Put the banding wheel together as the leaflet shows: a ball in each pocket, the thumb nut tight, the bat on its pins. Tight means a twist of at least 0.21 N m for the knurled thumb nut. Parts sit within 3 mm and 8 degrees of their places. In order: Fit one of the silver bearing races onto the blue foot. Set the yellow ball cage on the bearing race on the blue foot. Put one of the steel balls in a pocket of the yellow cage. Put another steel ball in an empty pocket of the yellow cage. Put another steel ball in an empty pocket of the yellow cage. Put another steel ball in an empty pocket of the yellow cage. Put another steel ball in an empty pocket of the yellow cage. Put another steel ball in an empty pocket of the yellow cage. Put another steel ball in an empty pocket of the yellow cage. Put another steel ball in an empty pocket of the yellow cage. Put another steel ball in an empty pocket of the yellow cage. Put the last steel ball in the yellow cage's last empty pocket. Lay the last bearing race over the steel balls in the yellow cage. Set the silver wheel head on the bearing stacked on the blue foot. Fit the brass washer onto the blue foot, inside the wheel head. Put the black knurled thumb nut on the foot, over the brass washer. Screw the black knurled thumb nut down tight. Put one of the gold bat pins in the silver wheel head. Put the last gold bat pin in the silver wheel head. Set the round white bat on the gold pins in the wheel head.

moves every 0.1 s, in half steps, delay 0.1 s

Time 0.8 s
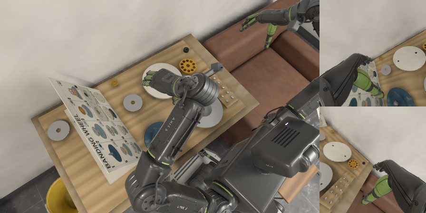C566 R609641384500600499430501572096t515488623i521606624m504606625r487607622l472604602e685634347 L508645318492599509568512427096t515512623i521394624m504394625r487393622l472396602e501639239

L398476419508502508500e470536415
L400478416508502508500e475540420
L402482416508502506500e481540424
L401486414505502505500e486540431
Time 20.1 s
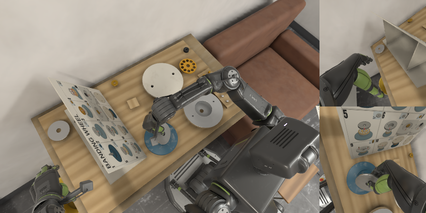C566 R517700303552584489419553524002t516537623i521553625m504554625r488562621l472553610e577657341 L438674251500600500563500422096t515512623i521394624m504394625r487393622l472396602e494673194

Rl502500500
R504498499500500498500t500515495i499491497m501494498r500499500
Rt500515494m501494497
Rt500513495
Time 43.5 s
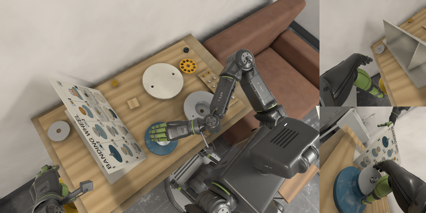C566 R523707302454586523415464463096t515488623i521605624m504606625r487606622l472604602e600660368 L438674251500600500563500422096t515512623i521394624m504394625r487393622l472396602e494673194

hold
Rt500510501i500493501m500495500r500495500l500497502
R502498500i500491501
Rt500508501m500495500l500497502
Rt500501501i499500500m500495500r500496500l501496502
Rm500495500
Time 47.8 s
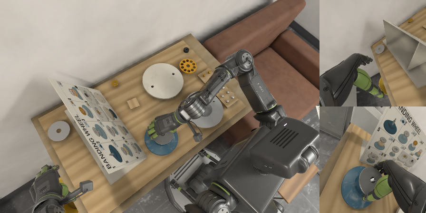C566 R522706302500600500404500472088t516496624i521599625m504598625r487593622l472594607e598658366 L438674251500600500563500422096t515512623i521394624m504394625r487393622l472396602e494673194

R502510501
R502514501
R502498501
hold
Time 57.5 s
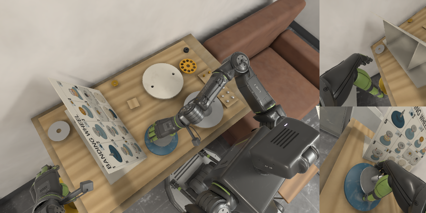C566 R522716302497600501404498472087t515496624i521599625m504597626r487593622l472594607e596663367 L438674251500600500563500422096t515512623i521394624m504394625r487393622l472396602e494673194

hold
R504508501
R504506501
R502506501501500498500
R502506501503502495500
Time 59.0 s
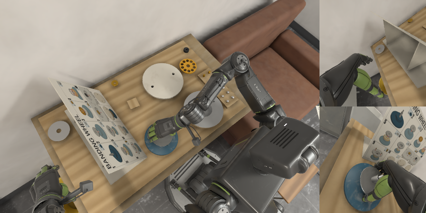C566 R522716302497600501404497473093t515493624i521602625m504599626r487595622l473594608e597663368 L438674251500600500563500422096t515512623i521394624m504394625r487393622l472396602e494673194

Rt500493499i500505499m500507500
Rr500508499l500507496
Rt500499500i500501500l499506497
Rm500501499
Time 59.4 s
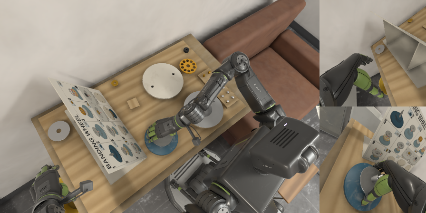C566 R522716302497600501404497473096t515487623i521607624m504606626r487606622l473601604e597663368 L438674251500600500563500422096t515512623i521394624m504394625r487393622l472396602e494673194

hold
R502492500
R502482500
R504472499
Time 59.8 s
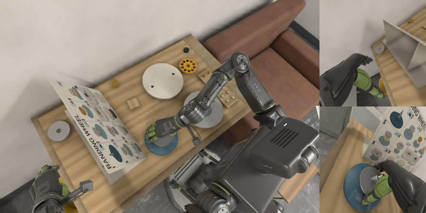C566 R522714302497600500404497473096t515487623i521606624m504606625r487606621l472605602e597663367 L438674251500600500563500422096t515512623i521394624m504394625r487393622l472396602e494673194

R504464499
R502452501
R503420503
R506400517
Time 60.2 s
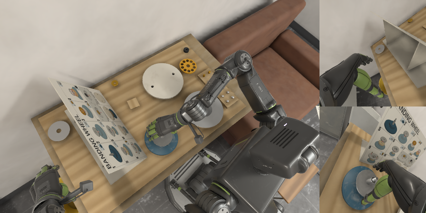C566 R522703302496600501404497473096t515487623i521606624m504606625r487607621l472605602e598658366 L438674251500600500563500422096t515512623i521394624m504394625r487393622l472396602e494673194

R512404553500502500500e537468509
R517430591500506498500e552484526
R521472614500510498500
R522504626500512500500
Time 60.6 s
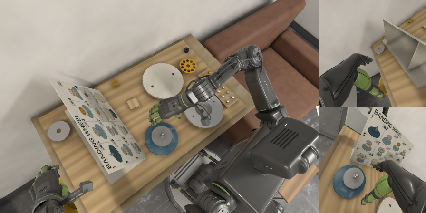C566 R525688319497600501403497477096t515487623i521606624m504606625r487607621l472605602e609655372 L438674251500600500563500422096t515512623i521394624m504394625r487393622l472396602e494673194

R525520630500514498500
R529520629500514498500
R537520627500512498500e570530531
R542520623502512500500
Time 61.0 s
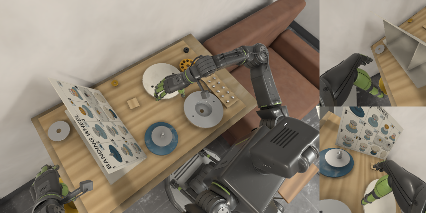C566 R532693348498600500401498487096t515487623i521606624m504606625r487607621l472605602e625664381 L438674251501600500563500422096t515512623i521394624m504394625r487393622l472396602e494673194

R546520622502514500500
R552520621500514498500
R560520619500512498500e567526512
R563520616500512498500e564520506
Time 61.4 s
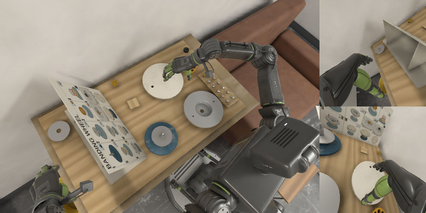C566 R543698374499600500400499496096t515487623i521606624m504606625r487607621l472605602e640671385 L438674251500600500563500422096t515512623i521394624m504394625r487393622l472396602e494673194

R567520615501514498500
R565522607502512500500
R557526593500510500500
R545532571500508498500
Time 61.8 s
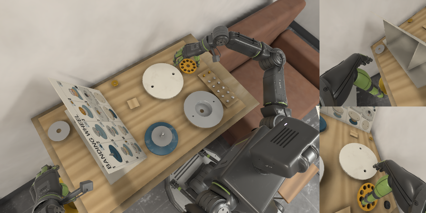C566 R556704398499600500400499505096t515487623i521606624m504606625r487607621l472605602e651676385 L438674251500600500563500422096t515512623i521394624m504394625r487393622l472396602e494673194

R525534539
R509530512
R502516500
hold
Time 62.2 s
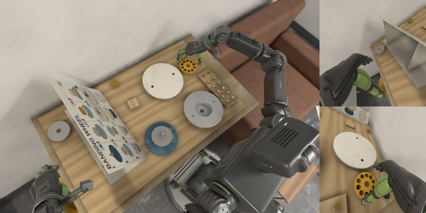C566 R559710403500600500400500507096t515487623i521606624m504606625r487607621l472605602e654679385 L438674251500600500563500422096t515512623i521394624m504394625r487393622l472396602e494673194

hold
R505512503
R506528507e506506500
R506536507e508510500
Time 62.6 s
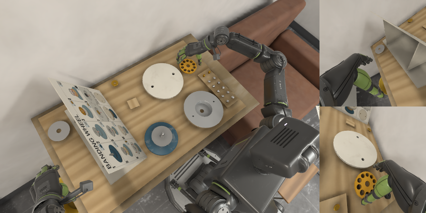C566 R560713404501600500400501507096t515487623i521606624m504606625r487607621l472605602e655680385 L438674251500600500563500422096t515512623i521394624m504394625r487393622l472396602e495673194

R505536505e508512500
R505534503e506512500
R502524501
R502514500
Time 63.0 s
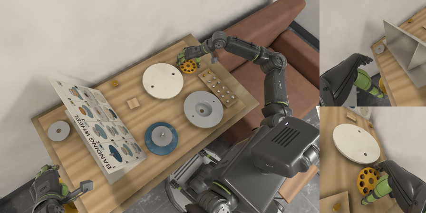C566 R560720405500600500400500507096t515487623i521606624m504606625r487607621l472605602e656682385 L438674252500600500563500422096t515512623i521394624m504394625r487393622l472396602e495673193

R502508500
hold
hold
Rt500510501i500495501m500495500r500494500l500496502
hold
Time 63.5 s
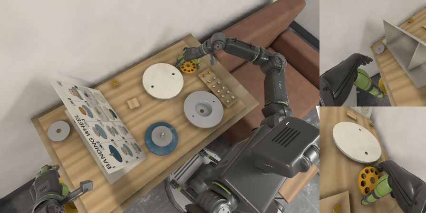C566 R560722405500600500400500507096t515488623i521606624m504606625r487606621l472604602e656683385 L438674251500600500563500422096t515512623i521394624m504394625r487393622l472396602e495673193

Rt500505501i500494501m500494500r500495500l500496502
Rt500500501i500498501m500494500r500494500l500495503
Rt500510502i499494502m500498501l500499501
Rt500521503i499492502
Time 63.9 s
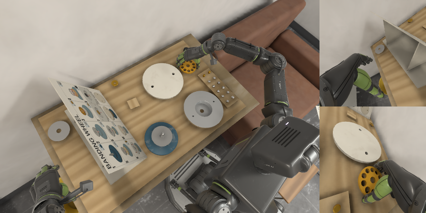C566 R560722405500600500400500507096t515490624i521603625m504600625r487598621l472595607e656683385 L438674251500600500563500422096t515512623i521394624m504394625r487393622l472396602e495673193

Rt501527502i499488502m500497501
Rt501523501m500494500r501497501
Rt500521501i500486503r501496501
Rt500520501
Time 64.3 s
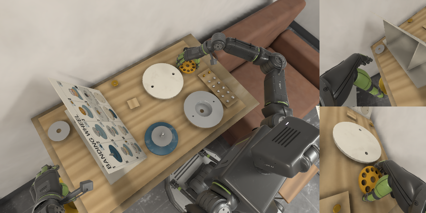C566 R560722405500600500400500507092t515496624i521603624m503602625r487597622l473595607e656683385 L438674251500600500563500422096t515512623i521394624m504394625r487393622l472396602e495673193

Rr500497500
R504496499
R504486499
R501472498
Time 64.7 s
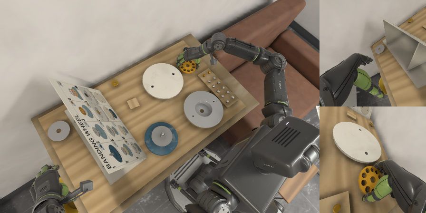C566 R560721404500600500400500507092t515495624i522603625m504602625r487596621l473595607e656683385 L438674252500600500563500422096t515512623i521394624m504394625r487393622l472396602e495673193

R498450492
R495434479
R481440441500502500500
R467456403500504500500
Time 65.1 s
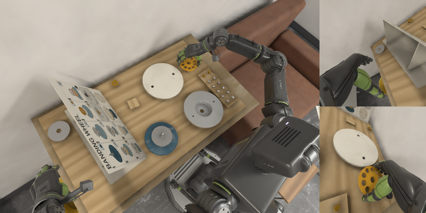C566 R558709398500600500400500508092t515495624i522603625m504602625r487596621l473595607e654679385 L438674252500600500563500422096t515512623i521394624m504394625r487393622l472396602e495673193

R459468382500504500500e469470500
R458476377500504500500e456466499
R456478377500504500500e446466498
R456478377499504502500e436464494
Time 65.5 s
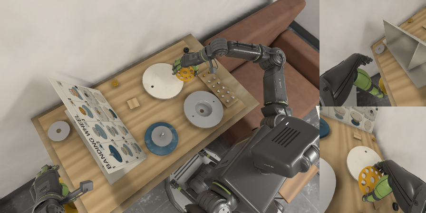C566 R549704375501600500401501511092t515495624i522603625m504602625r487596621l473595607e644671385 L438674251500600500563500422096t515512623i521394624m504394625r487393622l472396602e495673193

R458478377
R457476375498504500500
R457476375
R458476377498504500500
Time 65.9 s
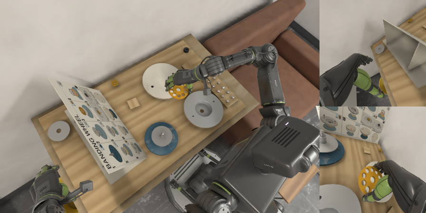C566 R539699348500600500401500514092t515495624i522603625m504602625r487596621l473595607e626663381 L438674251500600500563500422096t515512623i521394624m504394625r487393622l472396602e495673193

R458476377e405450452
R458476379500504502500
R460478378500504502500
R462482386498504500500
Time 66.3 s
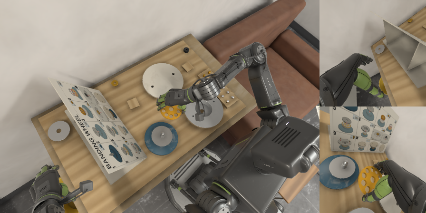C566 R529695321500600500401500516092t515495624i522603625m504602625r487596621l473595607e605653369 L438674251500600500563500422096t515512623i521394624m504394625r487393622l472396602e495673193

R470494407
R478510431e452486448
R491520465
R499522490
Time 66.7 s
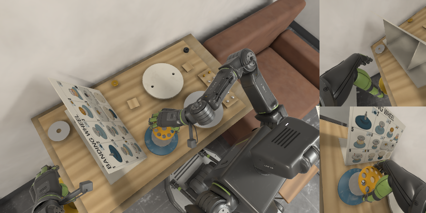C566 R522695302501600500402501518092t515495624i522603625m504602625r487596621l473595607e594650359 L438675251500600500563500422096t515512623i521394624m504394625r487393622l472396602e495673193

R502512500
hold
Rt499521502i498487503m501495501r500497501
hold
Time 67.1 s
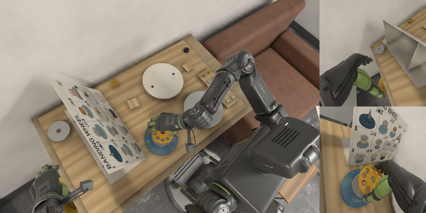C566 R522698302500600500402500518092t515495624i522603625m504602625r487596621l473595607e594651359 L438674252500600500563500422096t515512623i521394624m504394625r487393622l472396602e495673193

R504498501500502500500
hold
hold
R502504500t501521502m501495500r501498500
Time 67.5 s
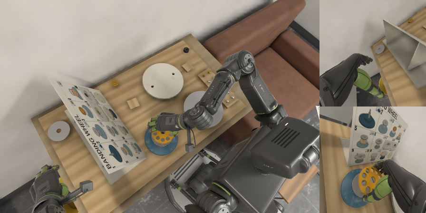C566 R522698302500600500402500519093t514495624i521603625m504602626r487596622l473595607e594650359 L438674251500600500563500422096t515512623i521394624m504394625r487393622l472396602e495673193

R502510500
R504512499
R504512499
R504512499
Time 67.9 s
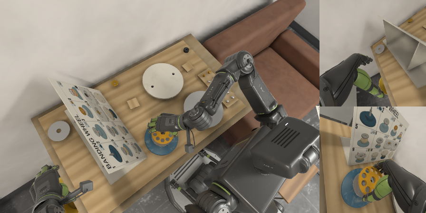C566 R522700301500600500402500519093t515495624i521603625m504602626r487596622l473595607e593652359 L438674251500600500563500422096t515512623i521394624m504394625r487393622l472396602e495673193

R506512499
hold
R502500501
hold
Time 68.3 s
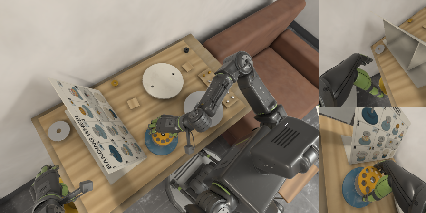C566 R522703301500600500402500519093t515495624i521603625m504602626r487596622l473595607e593653359 L438674251500600500563500422096t515512623i521394624m504394625r487393622l472396602e495673193

hold
hold
R504500501
R504504501
R504508501
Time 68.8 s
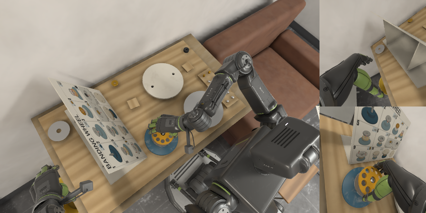C566 R522703302500600500402500519093t515495624i521603625m504602626r487596622l473595607e593653360 L438674251500600500563500422096t515512623i521394624m504394625r487393622l472396602e495673193

R502508501
R502506501
R504506499
R504504499
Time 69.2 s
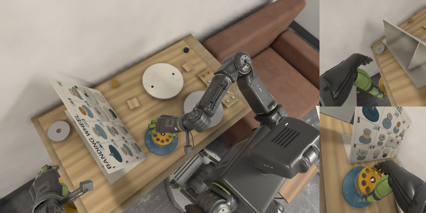C566 R522706302500600500402500519093t515495624i521603625m504602626r487596622l473595607e592654360 L438674251500600500563500422096t515512623i521394624m504394625r487393622l472396602e495673193

R502504500
R502506500
R504508499
R504510501t502521502i500487503m500495500r500498500
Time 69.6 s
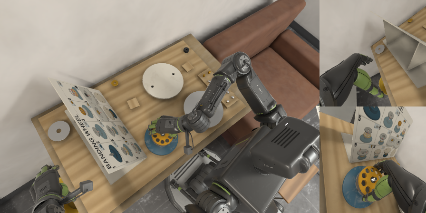C566 R522708302500600500402500519093t515495624i521603625m504602626r487596622l473595607e592655360 L438674251500600500563500422096t515512623i521394624m504394625r487393622l472396602e495673193

R502510501
R502508501
R502508500
R502508500
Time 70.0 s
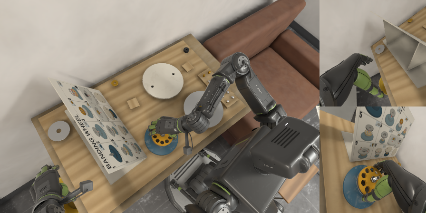C566 R522710302500600500402500519093t516495624i522603625m504601625r487596622l473595607e592656360 L438674251500600500563500422096t515512623i521394624m504394625r487393622l472396602e495673193

R502508500
R504508499
R504508499
R502508500
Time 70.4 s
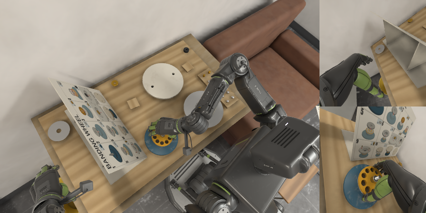C566 R522712302500600500402500519093t516495624i522603625m504601625r487596622l473595607e591657361 L438674251500600500563500422096t515512623i521394624m504394625r487393622l472396602e495673193

R502506500
R504506501t500521501r500497500
R504504501
hold
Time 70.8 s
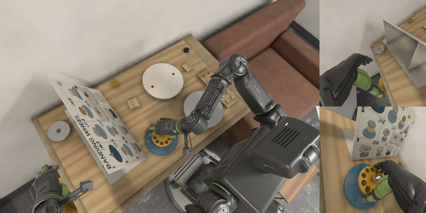C566 R522713302500600500402500519092t516495624i522603625m504601625r487596621l473595607e591658361 L438674251500600500563500422096t515512623i521394624m504394625r487393622l472396602e495673193

R502502500
hold
Rt500520501i499488501m500494500l500501500
R502498500t500520501i499488501r501497500
R502498501
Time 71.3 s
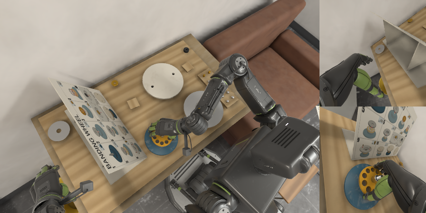C566 R522714301500600500402500519086t516499624i522599625m504599625r487594622l472595607e591658361 L438674251500600500563500422096t515512623i521394624m504394625r487393622l472396602e495673193

hold
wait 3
Rt500521501i499489502m500496500l500499500
Rt500510501i499495501m500498500r500498500
R504496501t500501500i500499500m500499500r500499500l500501500
